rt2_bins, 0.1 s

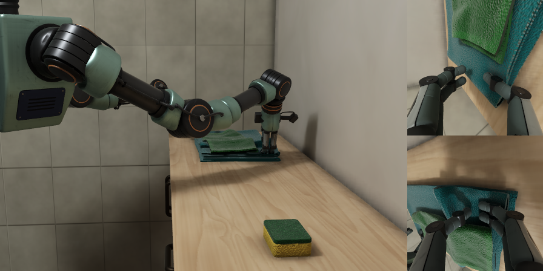R 722 -297 33, 33 33 -88, -63 -62 -47, 12, tips 0 -15 145, 12 14 146, -12 14 147. L 826 36 43, 63 -48 -60, -48 37 -80, 30, tips 0 23 145, 12 -24 147, -12 -24 147. Camera -520 -1102 348, 75 64 -19, 65 -76 0

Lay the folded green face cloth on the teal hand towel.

0 128 128 128 128 128 128 224 128 128 128 128 128 128 128 128 128 128 128 128 128 128 128 185 128 129 128 128 128 128 128 128 128
